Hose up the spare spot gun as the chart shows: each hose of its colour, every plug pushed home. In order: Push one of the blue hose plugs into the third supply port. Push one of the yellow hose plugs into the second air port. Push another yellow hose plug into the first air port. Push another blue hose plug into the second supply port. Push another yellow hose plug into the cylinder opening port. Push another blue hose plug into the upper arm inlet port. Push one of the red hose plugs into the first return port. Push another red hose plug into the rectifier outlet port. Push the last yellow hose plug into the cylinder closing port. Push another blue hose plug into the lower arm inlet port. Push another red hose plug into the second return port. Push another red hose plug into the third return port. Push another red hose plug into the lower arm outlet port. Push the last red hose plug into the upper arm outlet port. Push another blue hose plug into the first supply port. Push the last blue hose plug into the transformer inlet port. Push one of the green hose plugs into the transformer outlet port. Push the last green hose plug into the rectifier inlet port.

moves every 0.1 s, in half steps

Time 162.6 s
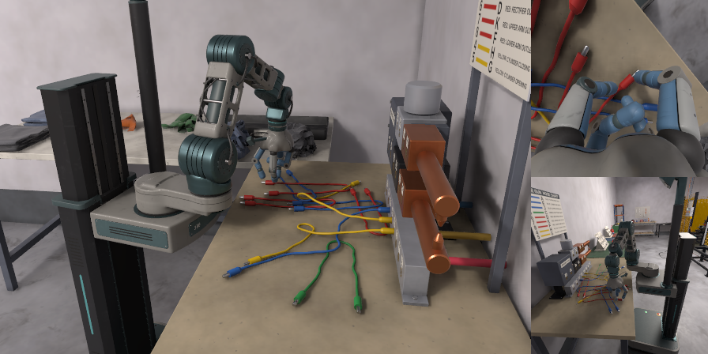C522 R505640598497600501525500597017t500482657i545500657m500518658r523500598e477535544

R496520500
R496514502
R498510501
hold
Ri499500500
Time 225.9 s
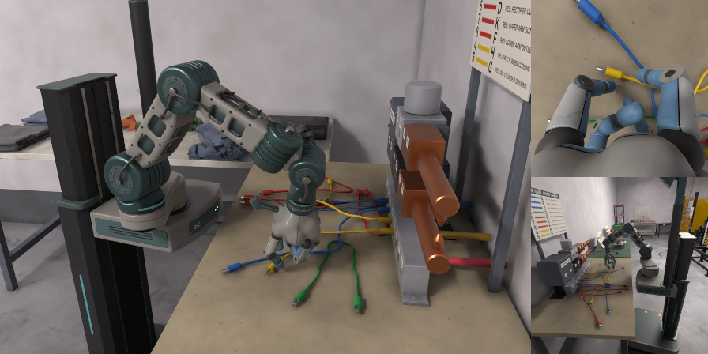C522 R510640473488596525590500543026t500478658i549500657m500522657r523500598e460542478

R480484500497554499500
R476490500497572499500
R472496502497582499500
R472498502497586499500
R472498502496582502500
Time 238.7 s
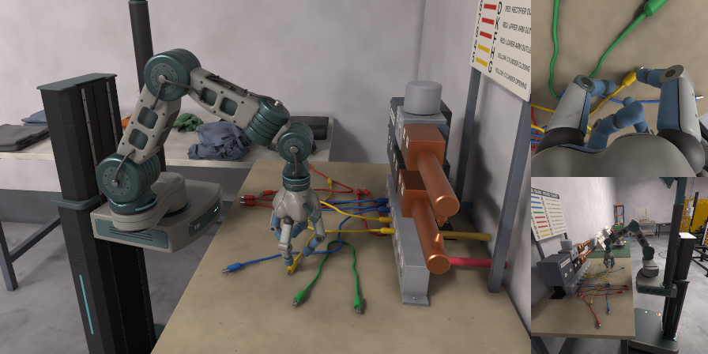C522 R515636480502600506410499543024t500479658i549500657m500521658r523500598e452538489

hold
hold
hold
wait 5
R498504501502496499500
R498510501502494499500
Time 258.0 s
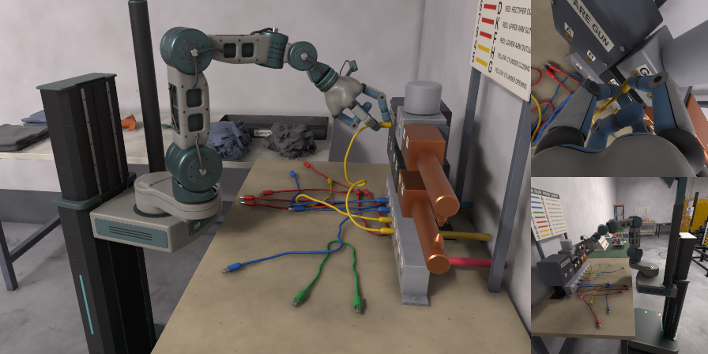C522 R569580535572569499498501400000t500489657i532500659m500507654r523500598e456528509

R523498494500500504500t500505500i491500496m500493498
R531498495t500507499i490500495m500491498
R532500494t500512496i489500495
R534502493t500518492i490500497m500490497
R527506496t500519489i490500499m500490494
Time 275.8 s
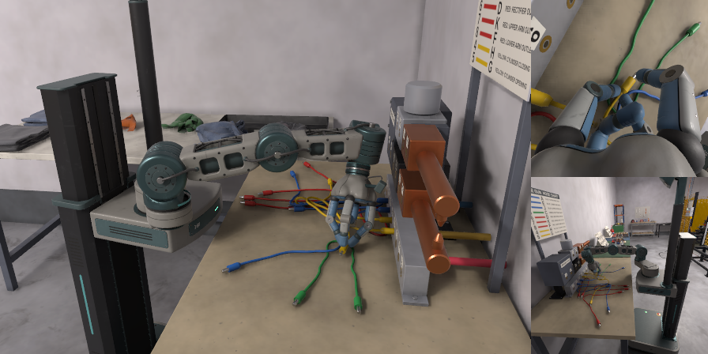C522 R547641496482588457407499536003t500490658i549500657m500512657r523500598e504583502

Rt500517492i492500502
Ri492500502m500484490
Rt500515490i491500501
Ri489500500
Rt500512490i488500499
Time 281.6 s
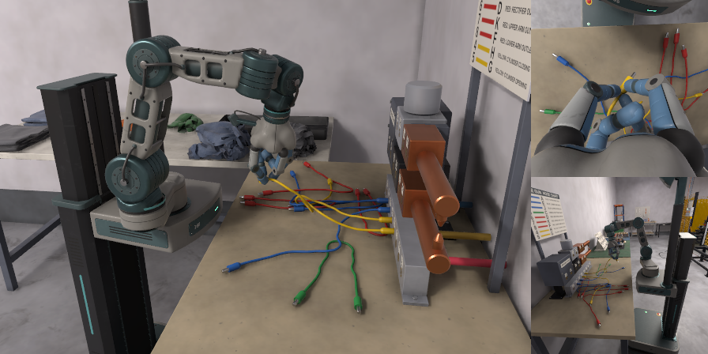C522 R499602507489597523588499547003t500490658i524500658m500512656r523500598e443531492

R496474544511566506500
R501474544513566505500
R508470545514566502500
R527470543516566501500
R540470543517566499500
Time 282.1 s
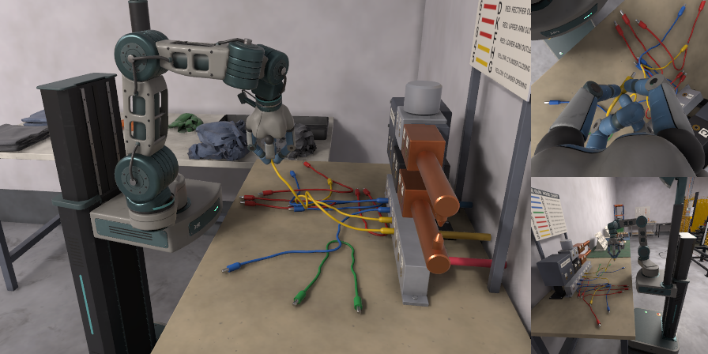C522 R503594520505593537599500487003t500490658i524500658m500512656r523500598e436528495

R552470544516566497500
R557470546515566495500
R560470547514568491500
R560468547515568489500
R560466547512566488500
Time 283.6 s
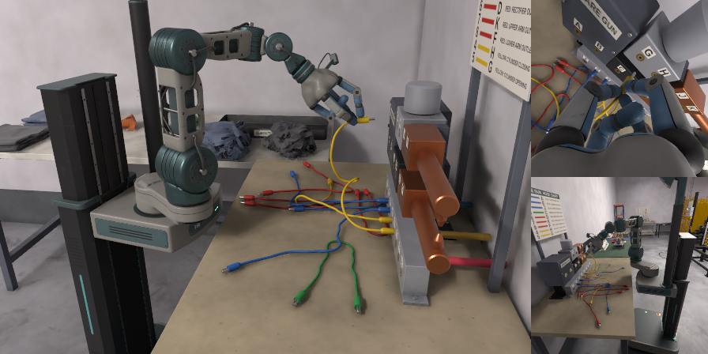C522 R556577538572569489484501401003t500490657i523500657m500512656r523500598e452528506

R553506495498504496500
R538506496
R523504498
R512502501
hold
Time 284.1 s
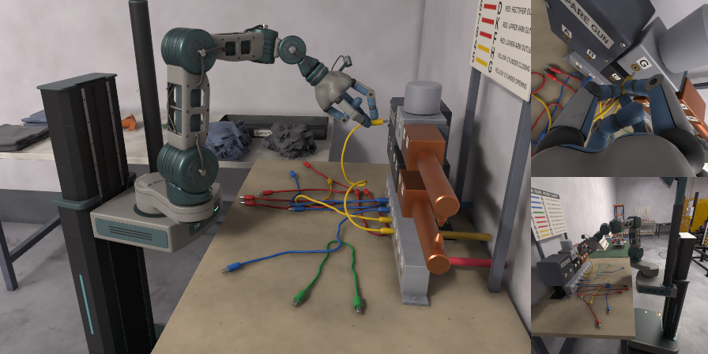C522 R563578537572568488483501401003t500490657i523500657m500512656r523500598e457528511

hold
hold
R509496500500500504500
R516494501501500511500
R520494504500502515500
R517494503501502513500
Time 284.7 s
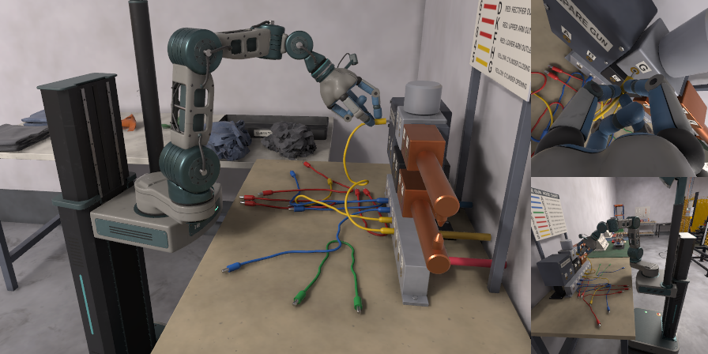C522 R566577538568573488483500401003t500490657i523500657m500512656r523500598e461529513

R512496501
R504498500499500503500
R500500500
hold
hold
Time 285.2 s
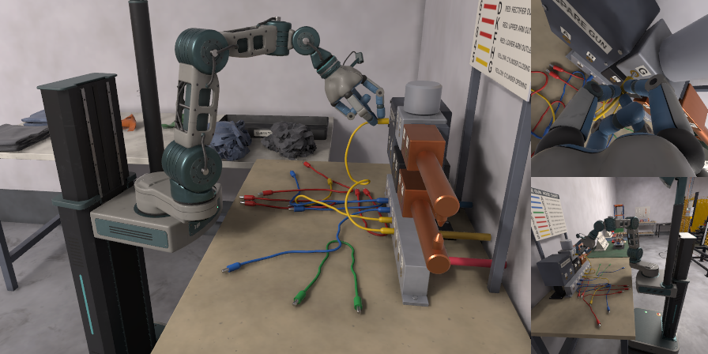C522 R567577538565575488482499402003t500490657i523500657m500512656r523500598e463529515

hold
R503504496
R506510493
R507512492
R506510493
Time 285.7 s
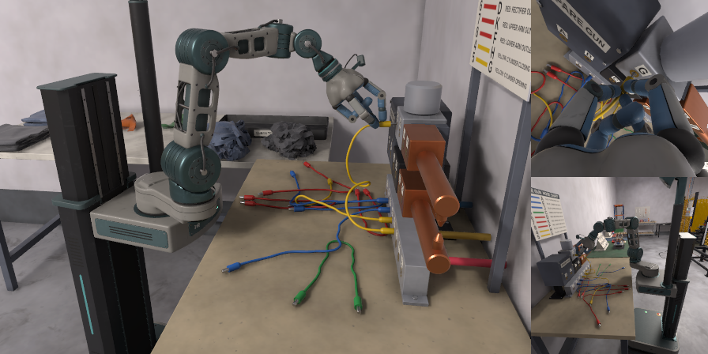C522 R568579537565575488482499402003t500490657i523500657m500512656r523500598e464529515

R505508496
R505504497
R508500498t500501500i502500501
R508498498i503500501
R508500498t500501500i505500502
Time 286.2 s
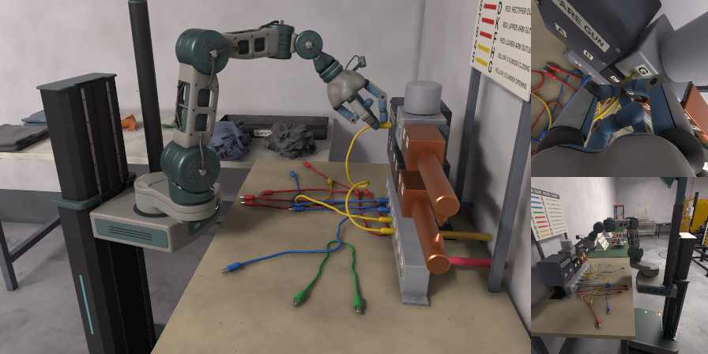C522 R568579537565575488483499402003t500490658i524500657m500511656r523500598e464529515

R508500498i505500501
Rt500503499
Rt500504498i499500500
Rt500505497i497500499
Rt500506497i501500499
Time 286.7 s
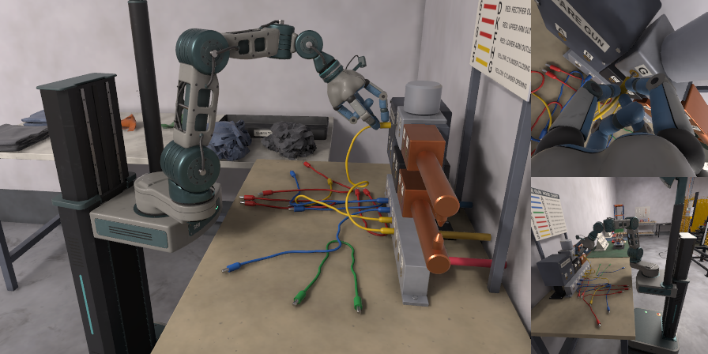C522 R569579537565575488483499402003t500489658i526500658m500510656r523500598e464529515

Rt500507496
Rt500508496
Rt500510496
Rt500511496
Rt500512495
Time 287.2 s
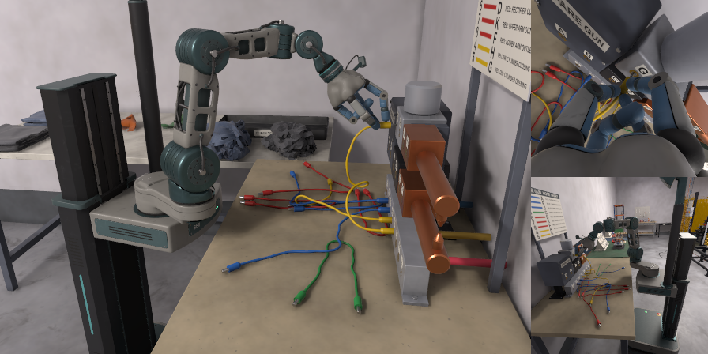C522 R569579537565575488483499402002t500490658i529500657m500511656r523500598e464529515

hold
hold
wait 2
R498500501
R490500502
R491500500t500500499
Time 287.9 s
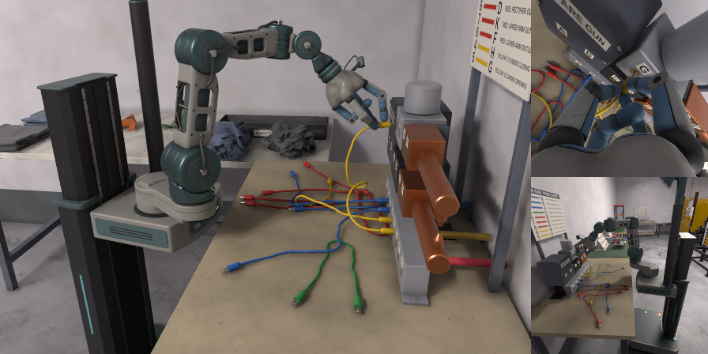C522 R567579537565575488482499402002t500490658i529500657m500511656r523500598e463529514

R494500501t500500498
R498500501
Rt500503497
Rt500507496m500487491
Rt500510496m500486491
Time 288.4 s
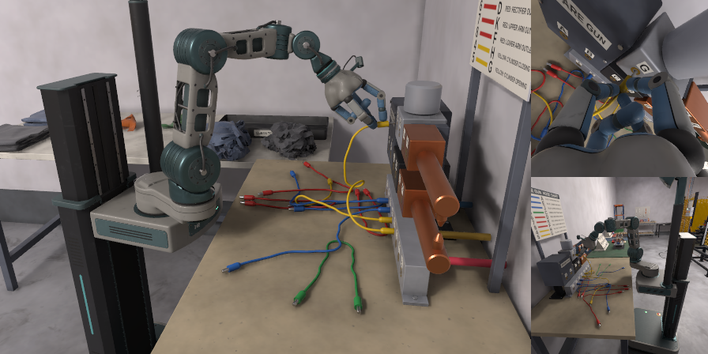C522 R567579537565575488482499402002t500487658i529500657m500508654r523500598e463529514

R501498502501500497500t500513496
R500496504499500494500t500516496m500485491
R498494505500498491500t500516495m500484490
R500492504499498489500t500517493
R499494503t500516491
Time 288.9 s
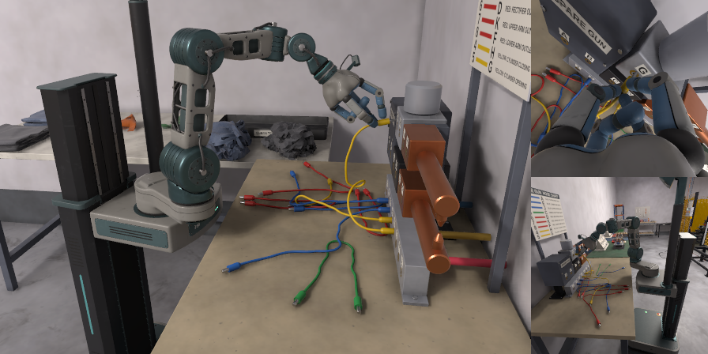C522 R567578538570570488483500401001t500491660i529500657m500511657r523500598e461529513

Rt500513490m500482488
R500500500499500498500t500507493
Rt500502495
Rt500503494
Rt500506493
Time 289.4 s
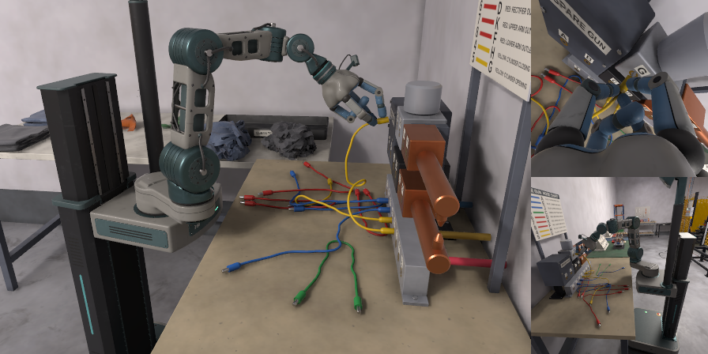C522 R567578538571569488483500401002t500487657i529500657m500507654r523500598e460529513

Rt500510493
Rt500515495m500486491
Rt500513499i499500500m500486491
Rt500511500m500485490
Rt500511500
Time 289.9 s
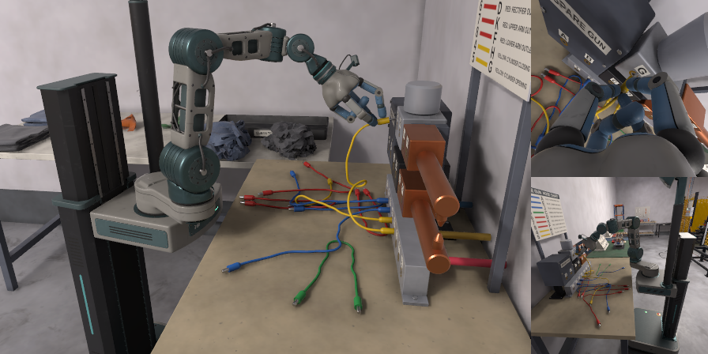C522 R567578538571569488483500401000t500490659i528500657m500509655r523500598e460529513

Rt500510498
Rt500506496
R500504500t500501496
R500508500i501500500
R500510500
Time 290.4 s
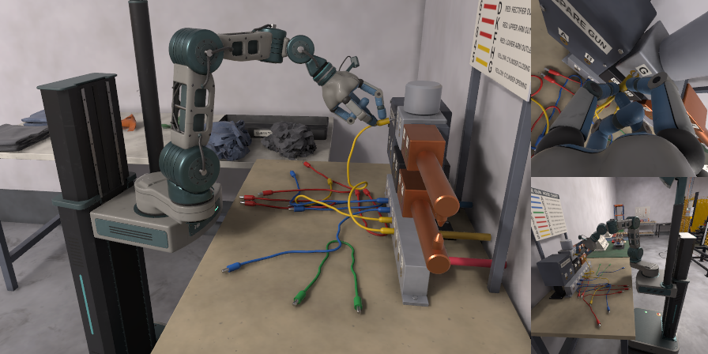C522 R567579538571569488483500401000t500486660i528500657m500502650r523500598e461529513

R500508500
R498506501
Rt500507496
R500500500t500511494
Rt500515492
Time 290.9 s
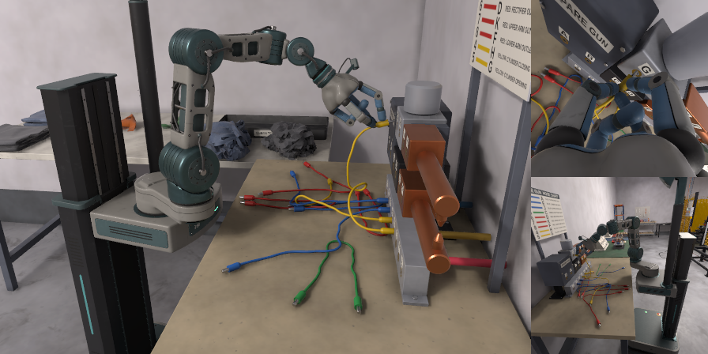C522 R567580538571569488483500401000t500485659i529500657m500501650r523500598e460529513

Rt500520489i499500500
Rt500510495
Rt500506497
Rt500505498
R503504496
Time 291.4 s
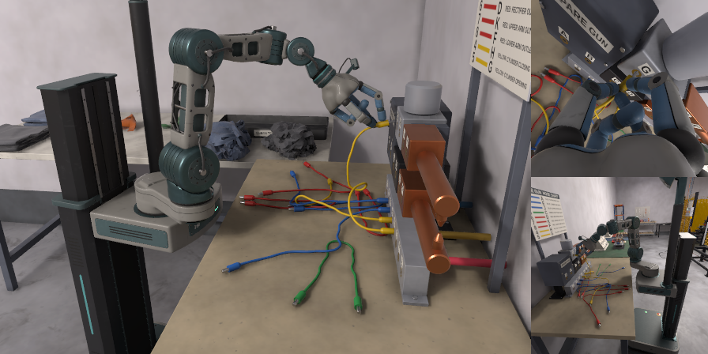C522 R567580538571569488483500401000t500485660i528500657m500501650r523500598e461529513

R505512491t500505498
R506514489
R505512491t500507497
R505508496t500511495
R505504497t500514493
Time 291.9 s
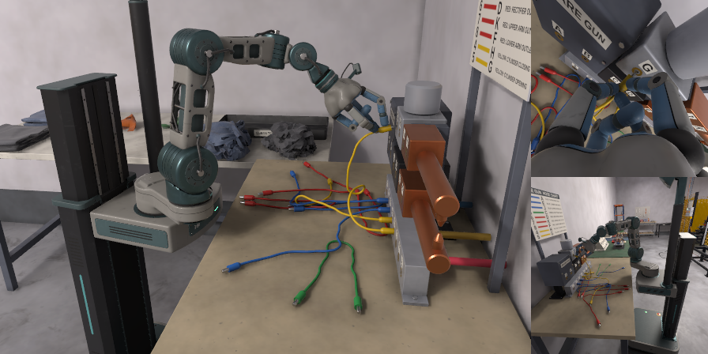C522 R568583536571569488483500401000t500485660i528500657m500501650r523500598e461529513

R505500497t500519490
R506498499t500514493i501500500
Rt500510495
Rt500508496
Rt500507497
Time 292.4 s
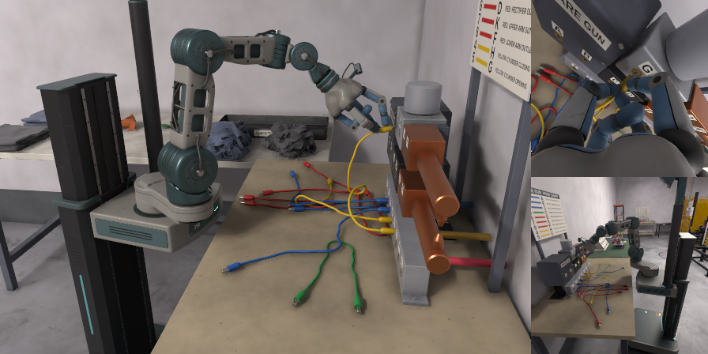C522 R569583536571570488484500401000t500486659i529500657m500501650r523500598e461529513

Rt500506498i500500501
Rt500505498
Rt500508496i499500500
R505500497t500512494
Rt500516491i498500499
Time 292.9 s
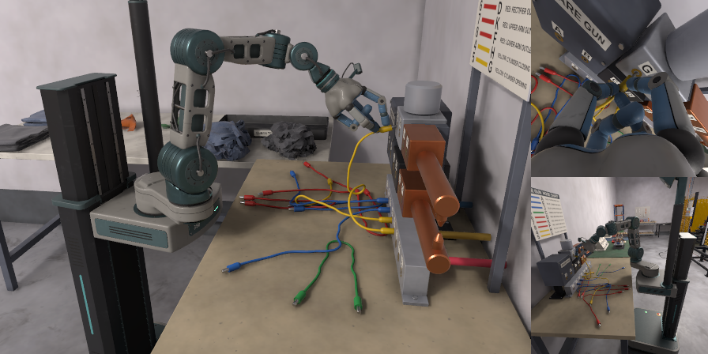C522 R569583536571570488484500401000t500486660i529500658m500501650r523500598e461529513

Rt500520488
Rt500523486i497500499
Rt500526483
Rt500526483i496500499
Rt500504498i499500500
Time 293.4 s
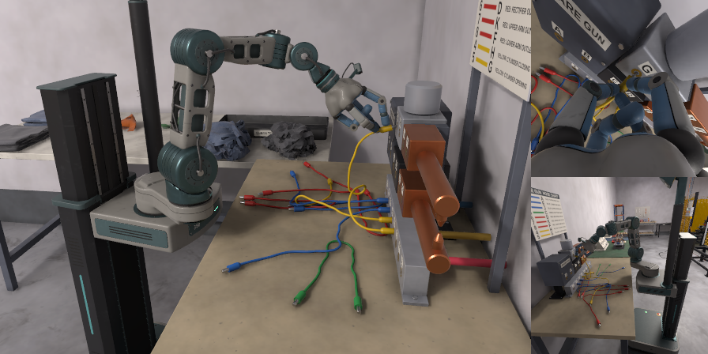C522 R569583536571569488484500401000t500487659i528500657m500502649r523500598e461529513

Rt500506498
Rt500509496
Rt500514494
Rt500517491
Rt500521488i502500500
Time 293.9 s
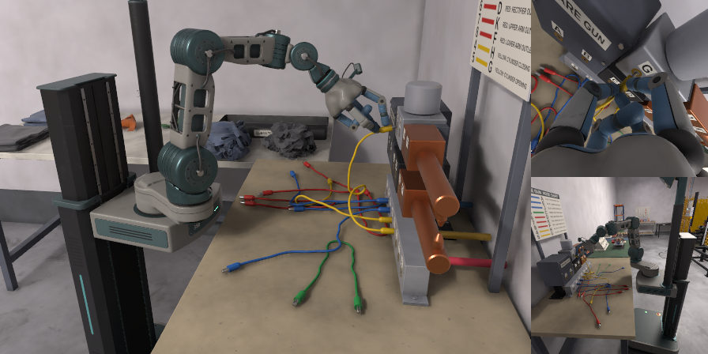C522 R569583536571570488484500401000t500486660i529500658m500501650r523500598e461529513

Rt500521487i504500500
Rt500514492i505500500
Rt500507496i502500500
Rt500511494
Rt500514492i498500500
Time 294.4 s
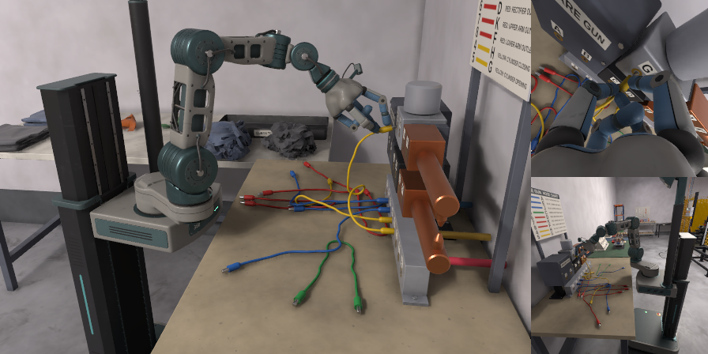C522 R569583536571570488484500401000t500486659i532500658m500501649r523500598e461529513

Rt500518490
Rt500522487
Rt500525485
Rt500527483
Rt500525485
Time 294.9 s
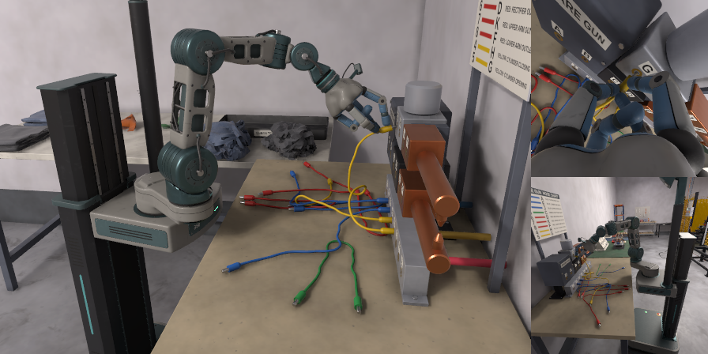C522 R569583536571570488484500401000t500487659i531500658m500502649r523500598e461529513

Rt500518490
Rt500510495
Rt500511494
Rt500514493
R497498499t500517490
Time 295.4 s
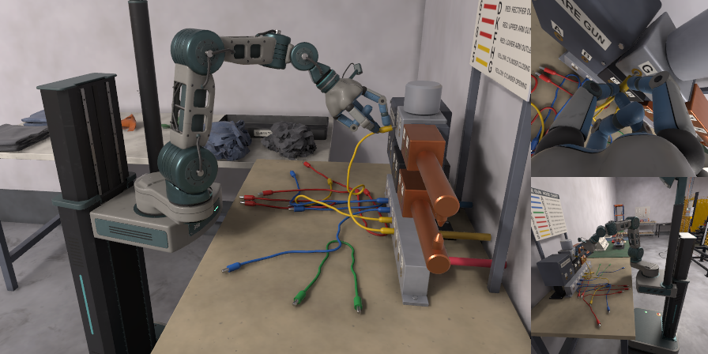C522 R569583536571570488484500401000t500487659i531500658m500502650r523500598e461529513

R487498501t500521488
R486500502t500504498
hold
hold
hold
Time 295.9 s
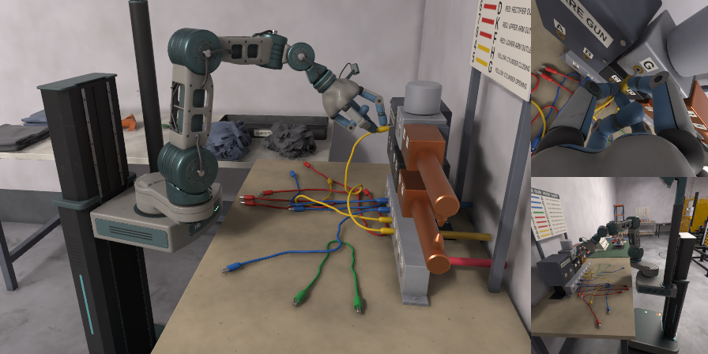C522 R567583536571569488483500401000t500485660i531500658m500501650r523500598e460529512

R500494500502496504500
R500488500502492508500
R499480498501490513500
R500476500502488514500
R500480500501488513500
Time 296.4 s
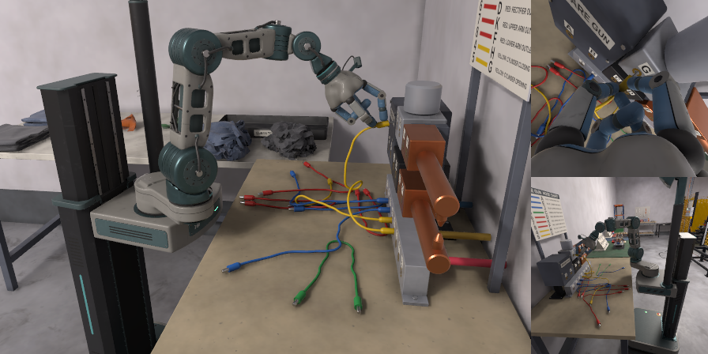C522 R567579536565576495492500400000t500485660i531500658m500501650r523500598e460529511

R502484499500490509500
R500490500500494504500
hold
R500500500
hold
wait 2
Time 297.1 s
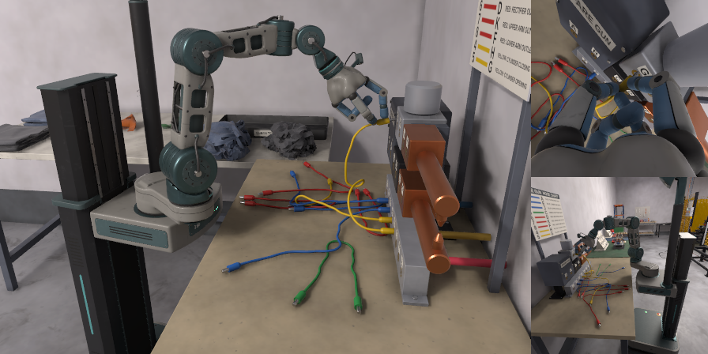C522 R567577536563578497495500400000t500485660i531500658m500501650r523500598e461529511

R501510497
R505518496
R506518495
R506512493
R505508496
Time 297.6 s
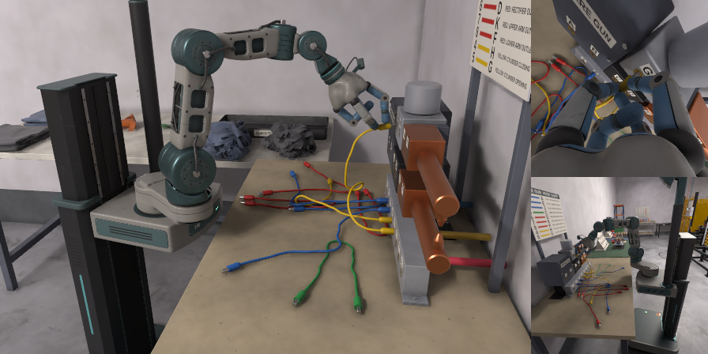C522 R568581535563578497495500400000t500485660i531500658m500501650r523500598e461529511

R505504497
R508502498
R508498498
R504496500
R506498499
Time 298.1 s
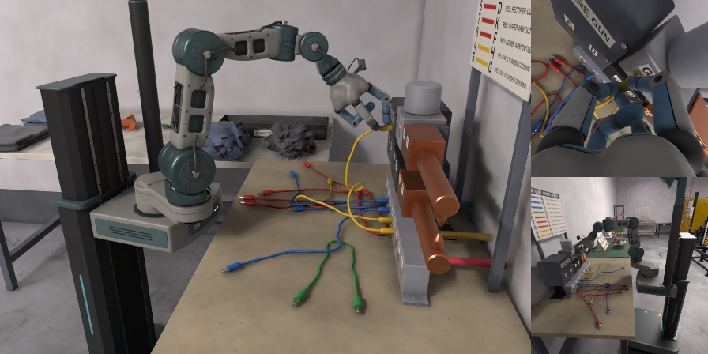C522 R569581535563578497495500400000t500485660i531500658m500500650r523500598e462529511

hold
hold
hold
hold
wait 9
R494498501
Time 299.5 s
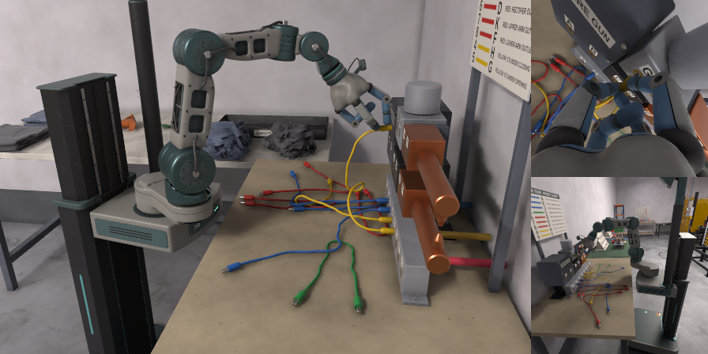C522 R569581535563578497495500400000t500485660i531500658m500500649r523500598e462529511

R486498502
R487500501
hold
hold
hold
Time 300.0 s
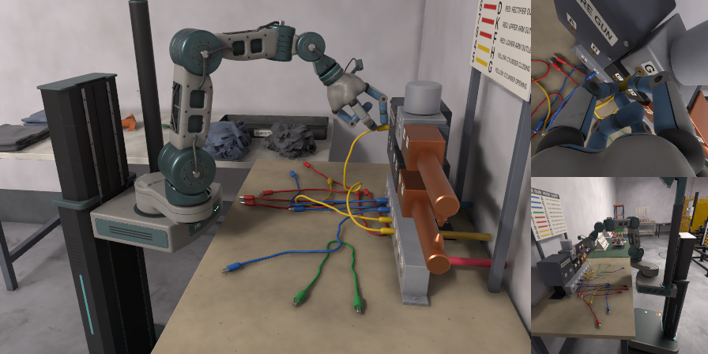C522 R567581535563578497495500400000t500485660i531500658m500500649r523500598e460529511

hold
hold
R498494501500496500500
R498486501500490500500
R499482498502488499500
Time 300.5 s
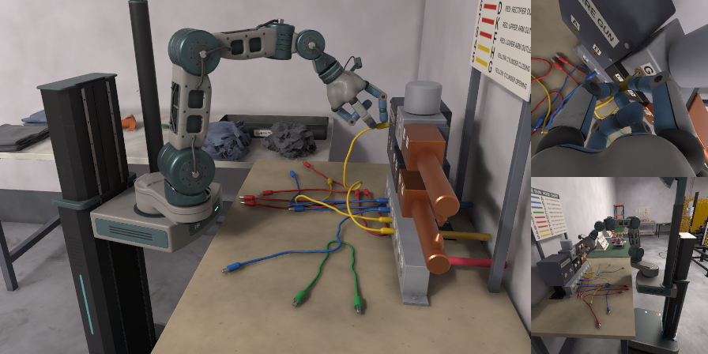C522 R567580536563578499498500400000t500485660i531500658m500500649r523500598e460529510

R499484498502488499500
hold
hold
R501500502500498500500
hold
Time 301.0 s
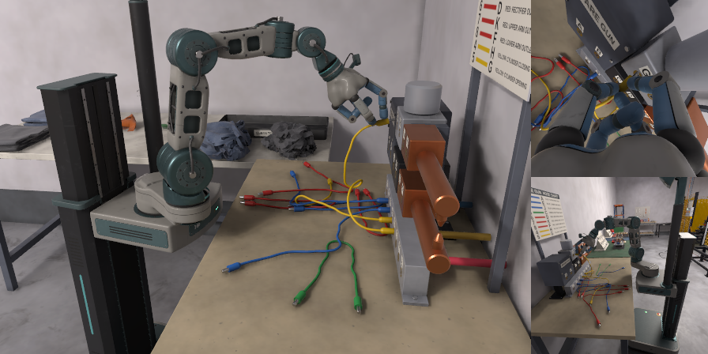C522 R567578536563577503504500400000t500485660i531500658m500500649r523500598e459529509

hold
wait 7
R502508495
R506516489
R508516488
R507510492
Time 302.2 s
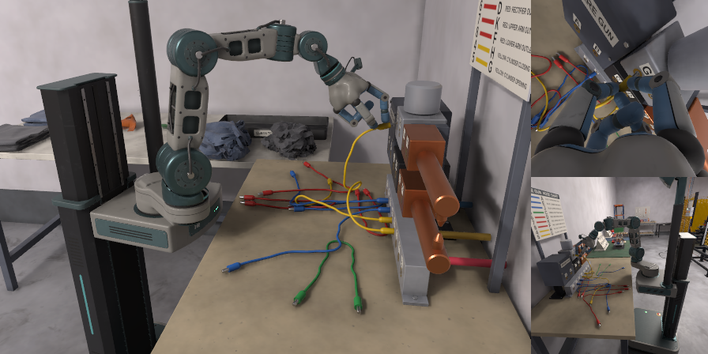C522 R568580534563577503504500400000t500485660i531500658m500500649r523500598e459529508

R505506497
R505504497
R508500498
R509498500
hold
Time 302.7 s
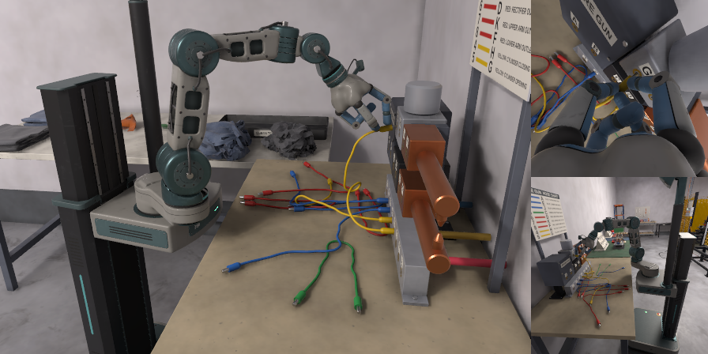C522 R569581534563577503505500400000t500485660i531500658m500500649r523500598e460529509

hold
R505500497
hold
Rt500507497
Rt500507497
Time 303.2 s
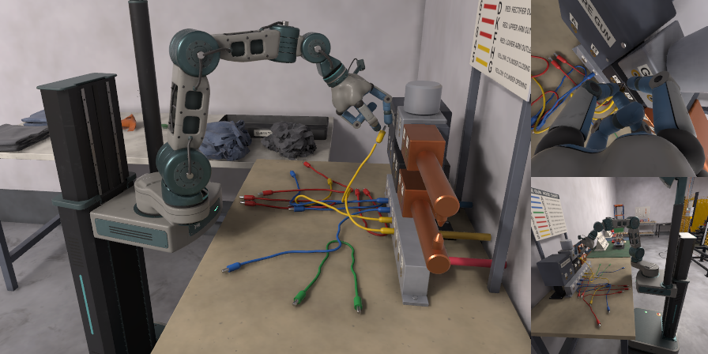C522 R570581533563577503504501400000t500487659i531500658m500498648r523500598e460529509

Rt500505498
Rt500504498
hold
hold
hold
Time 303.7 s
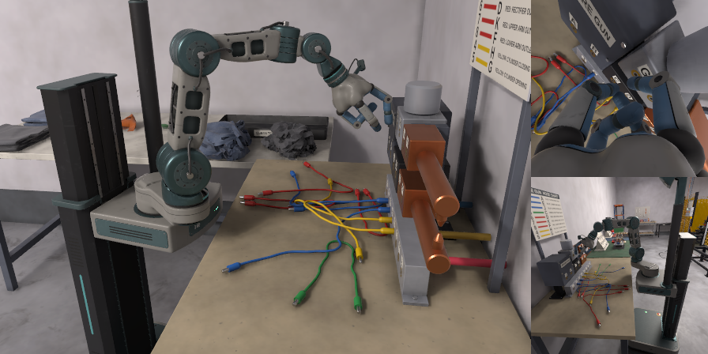C522 R570581533563577503504500400000t500487659i531500658m500498648r523500598e460529509

hold
hold
hold
R491498500500502500500
R480496500499504498500
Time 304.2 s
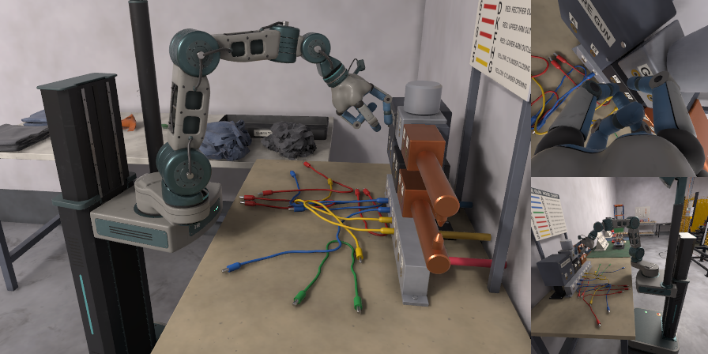C522 R569581533563577503504501400000t500487659i531500658m500498648r523500598e460529508

R464494503499506498500
R452492505501508497500
R442490503501508497500
R437488503498510496500
R438488505499510498500
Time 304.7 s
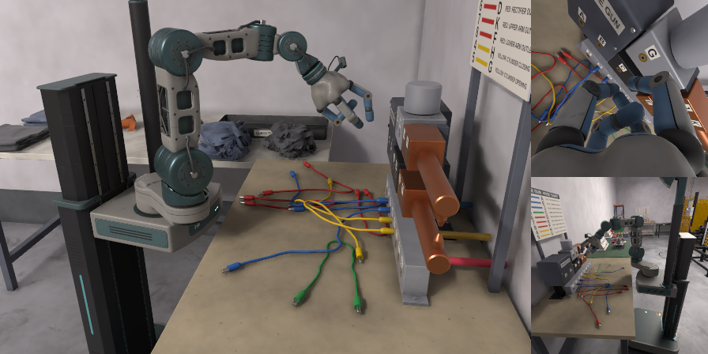C522 R558579534566575499498501400000t500487659i531500658m500498648r523500598e450528504

R445492506499508498500
R460494503499506498500
R474496501498504501500
hold
R497500499
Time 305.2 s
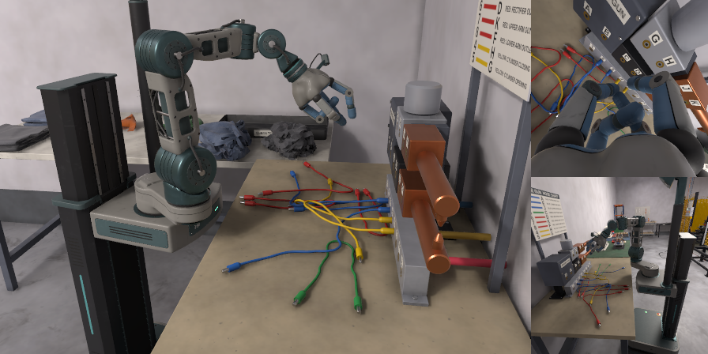C522 R546577535567574495492500400000t500487659i531500658m500497648r523500598e445528500

R500500500
hold
hold
hold
R500500500498498501500
R502502499494496501500
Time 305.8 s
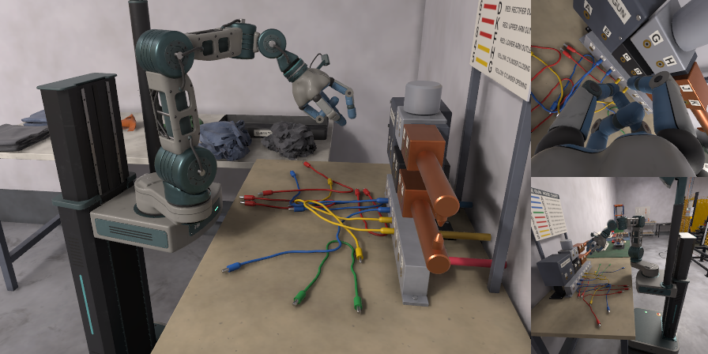C522 R546577535566575495493499400000t500487659i531500658m500497648r523500598e446528501

R503506496490490502500
R503508496486486504500
R504510494483482506500
R506512493478476506500
R505514491475472507500
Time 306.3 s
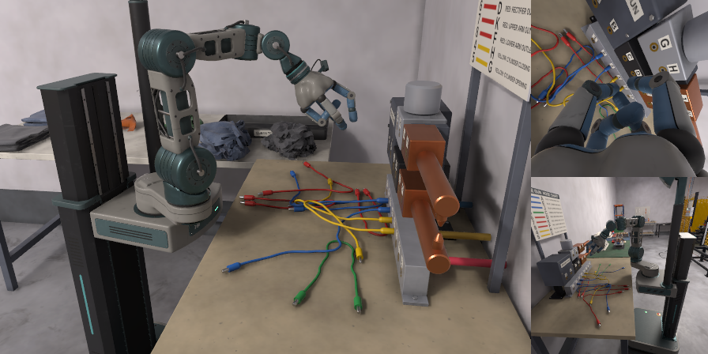C522 R547579533564576494508485401000t500487659i531500658m500497648r523500598e447528502

R507516490471468509500
R507518490469464510500
R508522488467460511500
R506524484464456512500
R508524485462452513500
